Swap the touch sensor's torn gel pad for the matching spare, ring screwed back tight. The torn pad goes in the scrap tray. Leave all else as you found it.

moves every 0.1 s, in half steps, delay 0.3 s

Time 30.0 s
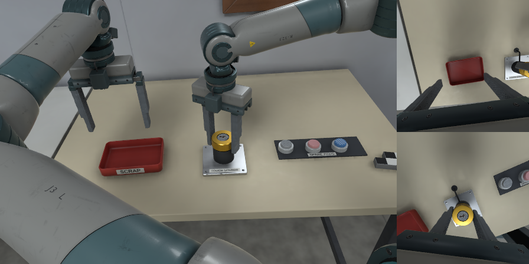C538 R506630398500600500589500455057e591549397 L444612401500600500600500502128e429559318

R503498499500356500500
R503498499500356500500
R503498499500358500500e497516501
R503498499500364500500
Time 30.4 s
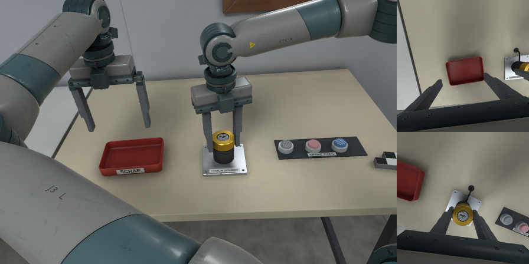C538 R506630398500600500594500533057e591552398 L444612401500600500600500501128e429559318

R503498499500402500500
R503498499500444500510
hold
hold
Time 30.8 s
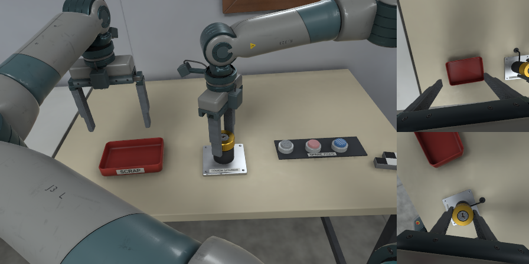C538 R507630398500600500543500590057e592555399 L444612401500600500600500501128e429559318

hold
hold
R503498499500542500500
R503498499500580500500
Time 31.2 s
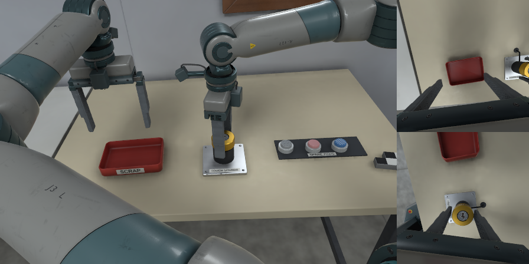C538 R507630398500600500528500596067e592555399 L444612401500600500600500501128e429559318

R503498499499614502500
R503498499499624502500e497488497
R503498499500626500500
R503498499500626500500
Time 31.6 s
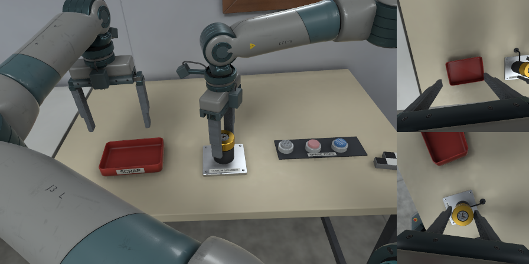C538 R506630398500600500551500586067e591555399 L444612401500600500600500502128e429559318

R503496499500626500500
R503498499500626500500
R503498499500626500500
R503498499500626500500
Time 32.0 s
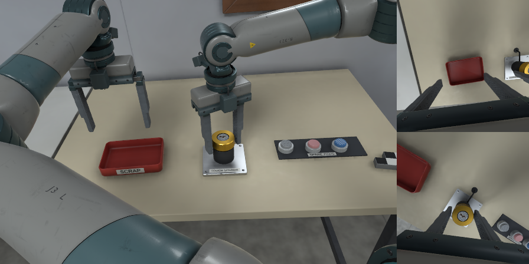C538 R506630398500600500592500540067e591552398 L444612401500600500600500502128e429559318

R503498499500628500500e496484494
R503498499499620502500
R503496499501588503500
hold
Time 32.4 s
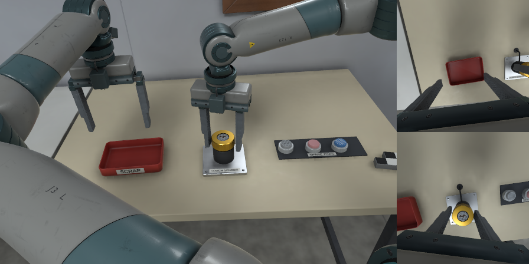C538 R507630398500600500592500462067e591550398 L444612401500600500600500502128e429559318

R503496499500518500500
R503498499500504500460
R503500499500500500460
R503498499500500500460
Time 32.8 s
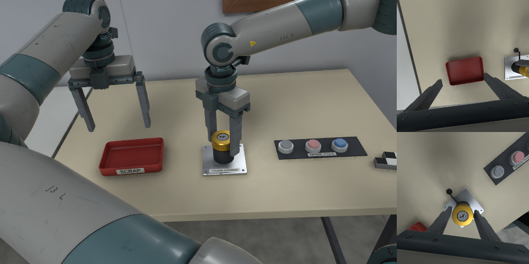C538 R507630398500600500565501424067e591547397 L444612401500600500600500501128e429559318

R503498499500500500490
R503498499500500500490
R503498499500500500490
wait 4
R503498499500456500500
R503496499500412500500
R503496499500376500500
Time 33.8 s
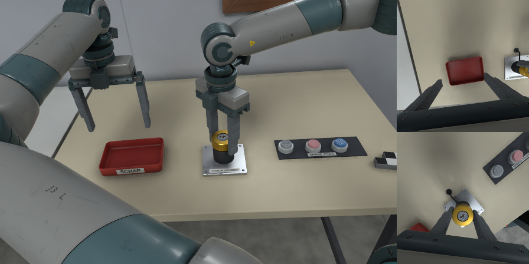C538 R506630398500600500564500423057e591547397 L444612401500600500600500502128e429559318

R503496499500366500500
R503494499500364500500e497514501
R503494499500364500500
R503494497500362500500
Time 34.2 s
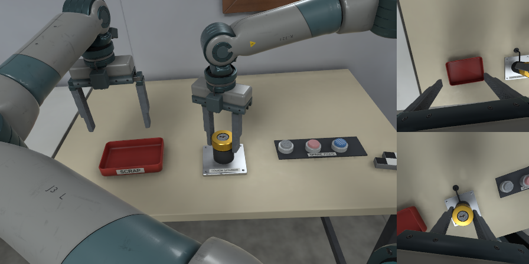C538 R506630398500600500592500460057e591549397 L444612401500600500600500502128e429559318

R503494497500362500500
R503494497500362500500
R503494499500362500500
R503494499502362501500
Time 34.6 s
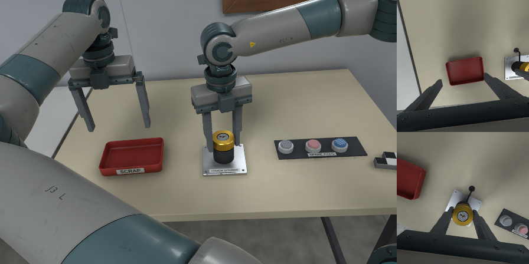C538 R506630398500600500593500536057e591552398 L444612401500600500600500502128e429559318

R503494499502368501500
R503496497500406500500
R503498499500448500500
hold
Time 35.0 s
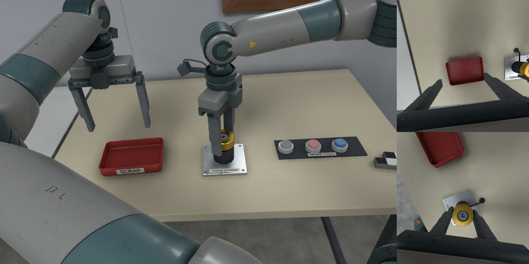C538 R506630398500600500541500591057e592555399 L444612401500600500600500501128e429559318

R503498499
hold
hold
R503482499
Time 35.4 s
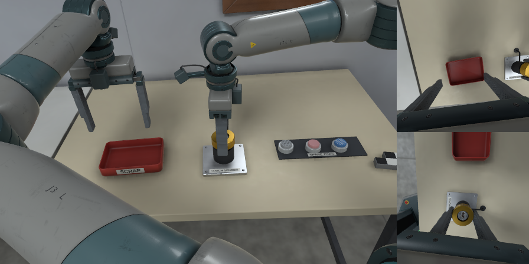C538 R506630398500600500510500599057e592556399 L444612401500600500600500502128e429559318

R503464499
R503432499
R503410497
R503410497
R503428497e495458490
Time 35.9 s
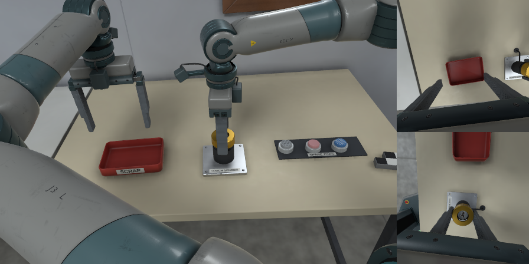C538 R506628398500600500510500599057e592555399 L444612401500600500600500502128e429559318

R503456499
hold
hold
hold
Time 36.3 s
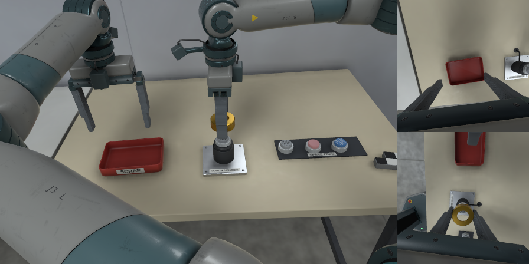C538 R507615398500600500510500599057e592548398 L444612401500600500600500501128e429559318

hold
R514498509500508500500 L518498497500500500485
R527498519500518500500 L539498496500500500471
R551498544500526500500 L573500494
R572496563500528500500 L603500493500502500485
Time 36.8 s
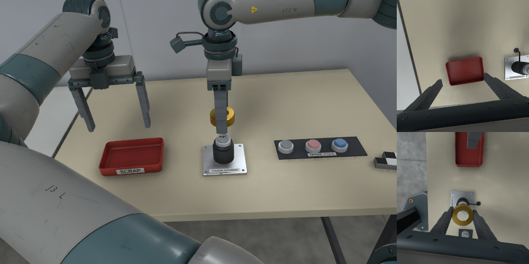C538 R507612398500600500510500599057e592545397 L444612401500600500600500501128e429559318

R592496580500528500500 L629502491
R601498589500528500500 L642502491500502500485
R607498593500528500500 L648504491e533498546
R608498596500530500500 L649504489500500500487
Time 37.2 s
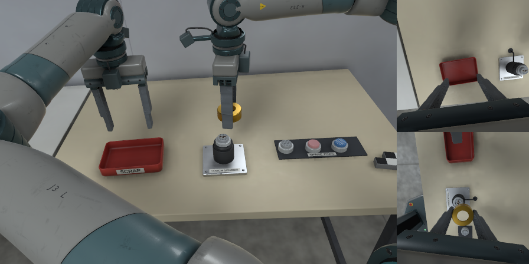C538 R513612404500600500522500598057e598545399 L452613401500600500600500501084e430559320

R608498596500530500500e583504516 L649504489
R608498596501530498500 L649504489
R606498595501528498500 L644506490
R607498593501528498500 L633510490499500497500
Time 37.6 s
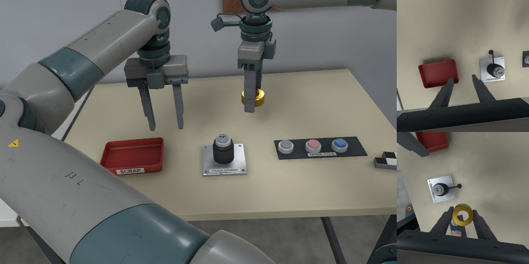C538 R529612419500600500537500593057e614546404 L476614400499600500600501501056e435559326

R601498589502528501500 L599518492
R595498583502528501500 L561526494
R575498566502522501500 L527522496
R554496547 L509514497
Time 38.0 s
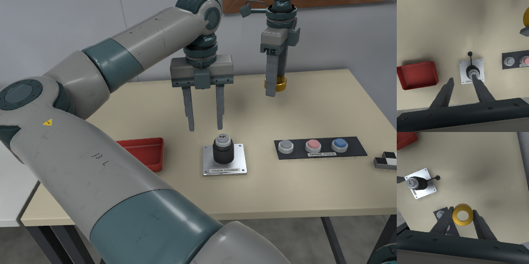C538 R546612435500600499552500586057e626547406 L499615398499600500600501501056e443559336

R530496524501506498500
R513496511
hold
hold
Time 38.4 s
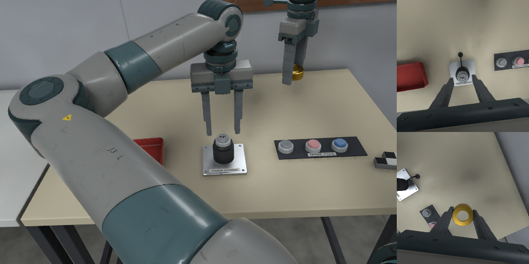C538 R560612447499600500563501578057e635548406 L507619398500600500600500501056e446561339

hold
hold
hold
hold
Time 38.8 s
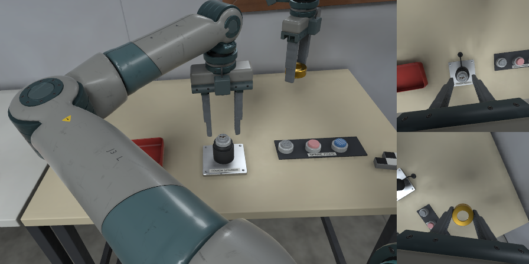C538 R561612448500600500563500577057e636548406 L507619398500600500600500501056e446561339

R499498497 L499498497
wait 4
L501512498
L501526498
L501538498
L501538498
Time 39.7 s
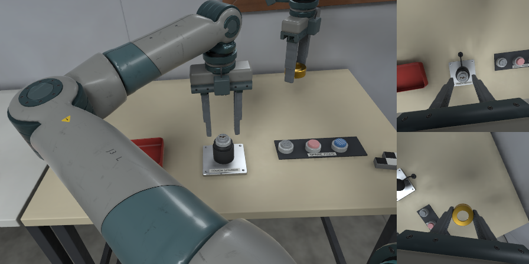C538 R561612448500600500563500577057e635548406 L506619398500600500600500501056e446561339

L501526498
R501496496 L501514498
hold
L501498498500500500460
